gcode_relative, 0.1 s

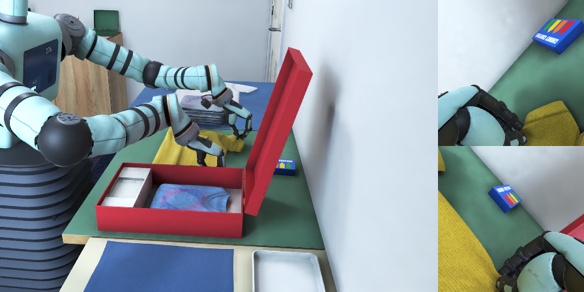R 587 -117 17, 4 0 -100, 100 0 4, 0, tips 14 35 103, 18 46 105, 4 45 104. L 653 119 28, 3 0 -100, -100 0 -3, 0, tips 14 -34 103, 18 -45 105, 4 -41 103. Base. Camera 663 -1020 512, -6 91 -41, 100 7 2

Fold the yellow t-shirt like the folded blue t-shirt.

T1 G91 G1 X-0.9 Y0.0 Z2.9 A-0.2 B-0.9 C0.0 S0.0
T2 G91 G1 X-2.6 Y0.6 Z6.0 A-0.1 B-0.7 C-0.1 S0.0
